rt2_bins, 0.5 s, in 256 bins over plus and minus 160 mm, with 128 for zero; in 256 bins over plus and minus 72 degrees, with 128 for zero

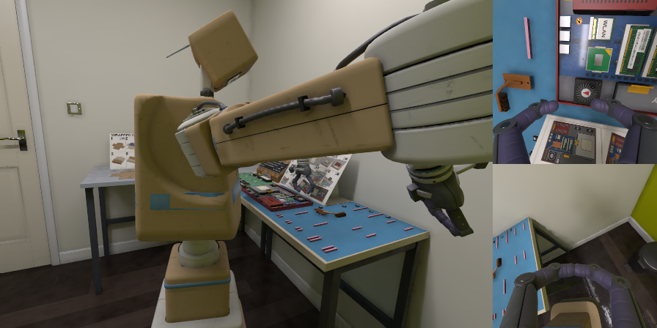R 489 -318 213, 62 16 -77, -15 -94 -32, 0, tips 0 -6 129, 0 4 129. L 507 359 55, 5 -13 -99, -36 92 -14, 44, tips 0 30 130, 0 -31 131. Base. Camera 19 -653 400, 18 97 -19, 98 -18 4

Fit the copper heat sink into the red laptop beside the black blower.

0 128 127 128 128 128 128 255 128 128 128 128 128 128 140 73 129 127 139 198 172 128 128 127 128 129 128 128 128 128
